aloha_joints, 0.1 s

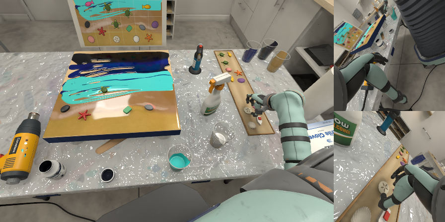R joints -7 28 38 100 61 -80 12, 330 -575 29, 0 0 -100, 94 -34 0, 30, tips 13 9 92, 13 68 91, 5 36 62. L joints -21 68 21 90 139 -99 -53, 270 518 101, -7 -3 -100, -41 91 0, 81, tips 13 16 100, 18 -95 101, 3 -95 102. Torso joints 258. Base. Head -25 50. Camera 116 -32 613, 49 -27 -83, -42 -91 5
[-0.361, 1.178, 0.365, 1.571, 2.428, -1.724, -0.920, 1.00, 0.013, 0.016, 0.100, 0.018, -0.095, 0.101, 0.003, -0.095, 0.102, -0.130, 0.491, 0.664, 1.739, 1.066, -1.397, 0.209, 0.37, 0.013, 0.009, 0.092, 0.013, 0.068, 0.091, 0.005, 0.036, 0.062, 0.258, 0.000, 0.000, 0.000, -0.435, 0.874]

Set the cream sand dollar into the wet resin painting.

[-0.361, 1.178, 0.365, 1.571, 2.428, -1.724, -0.920, 1.00, 0.013, 0.017, 0.100, 0.018, -0.095, 0.101, 0.003, -0.095, 0.102, -0.131, 0.488, 0.664, 1.735, 1.064, -1.389, 0.202, 0.38, 0.013, 0.009, 0.092, 0.013, 0.069, 0.091, 0.005, 0.036, 0.062, 0.258, 0.000, 0.000, 0.000, -0.432, 0.873]
